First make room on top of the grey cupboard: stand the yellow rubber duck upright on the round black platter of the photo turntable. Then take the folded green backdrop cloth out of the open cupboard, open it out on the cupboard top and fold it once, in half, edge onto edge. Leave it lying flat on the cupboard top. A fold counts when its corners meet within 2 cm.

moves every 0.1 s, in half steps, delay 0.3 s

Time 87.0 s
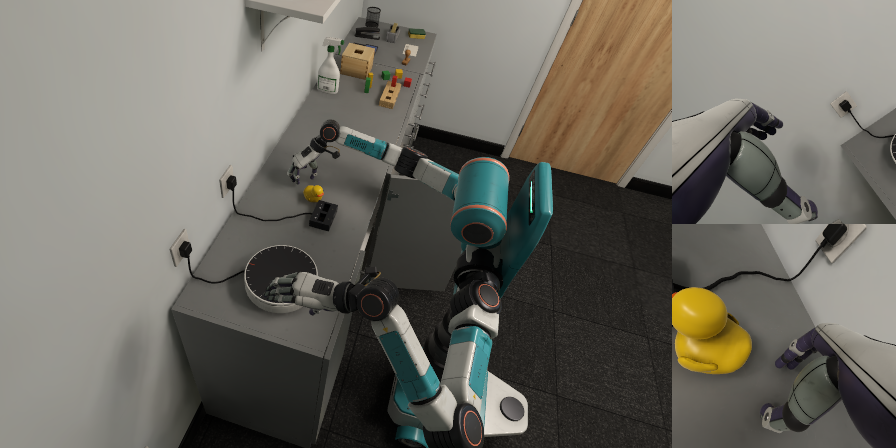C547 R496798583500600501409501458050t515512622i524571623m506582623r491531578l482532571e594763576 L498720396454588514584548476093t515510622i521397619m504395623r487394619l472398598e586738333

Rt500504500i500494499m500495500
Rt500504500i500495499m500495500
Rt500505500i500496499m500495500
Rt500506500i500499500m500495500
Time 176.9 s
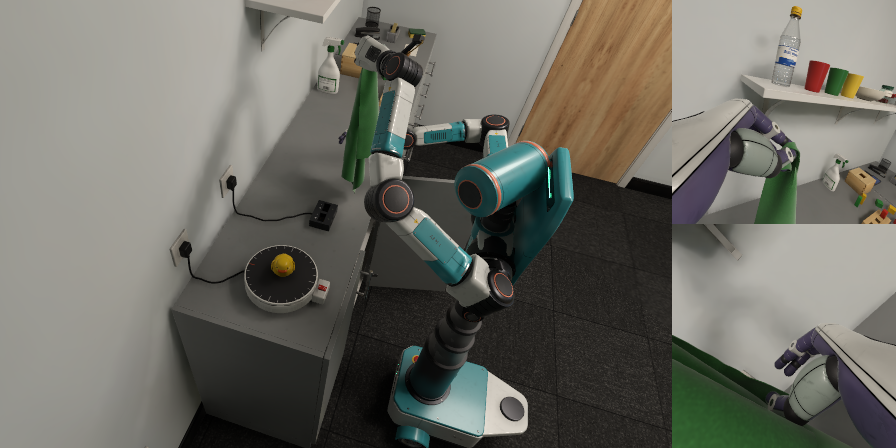C547 R533748578425510434434500575030t515525622i524570623m506570623r491531578l481533570e665733591 L542651559517552584589529464000t518449621i522439622m505458621r488452619l472450606e551686445

hold
hold
hold
hold
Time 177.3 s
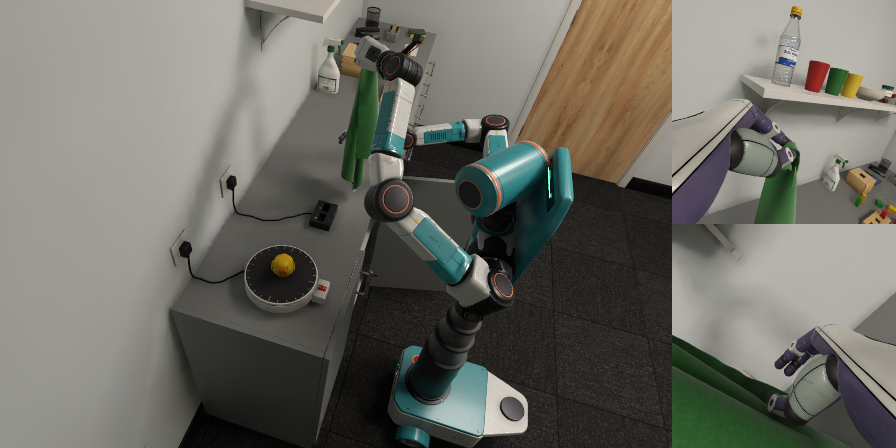C547 R533748578425510434434500575030t515525622i524570623m506570623r491531578l481533570e665733591 L542651559517552584589529464000t518449621i522439622m505458621r488452619l472450606e551686445

hold
hold
hold
hold
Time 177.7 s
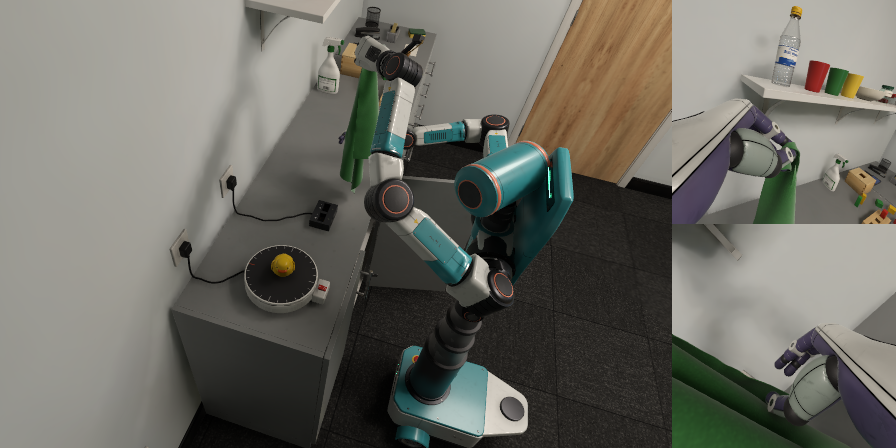C547 R533748578425510434434500575030t515525622i524570623m506570623r491531578l481533570e665733591 L542651559517552584589529464000t518449621i522439622m505458621r488452619l472450606e551686445

hold
hold
hold
hold
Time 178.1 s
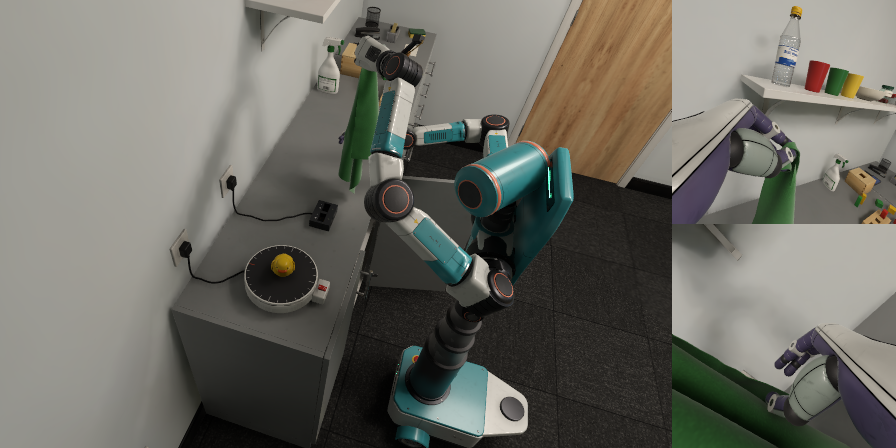C547 R533748578425510434434500575030t515525622i524570623m506570623r491531578l481533570e665733591 L542651559517552584589529464000t518449621i522439622m505458621r488452619l472450606e551686445

hold
hold
hold
hold
